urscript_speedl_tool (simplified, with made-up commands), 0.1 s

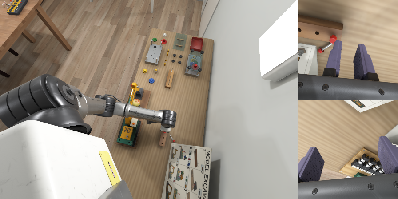R 30 727 -314, -1 100 -2, 50 -1 -86, 94. L 98 838 149, 0 100 -2, 23 2 97, 24. Base. Head 61 69. Camera 937, 0 93 36, 100 0 0

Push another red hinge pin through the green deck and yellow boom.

right: speedl(in_tool([0.000, 0.000, 0.000, 0.00, 0.00, 0.00]), a=5)
right: rq_move(0)
left: speedl(in_tool([0.018, -0.081, 0.040, -0.05, 0.03, 0.03]), a=5)
left: rq_move(190)
set_base([0.000, 0.000, 0.00])
set_head([0.00, 0.00])
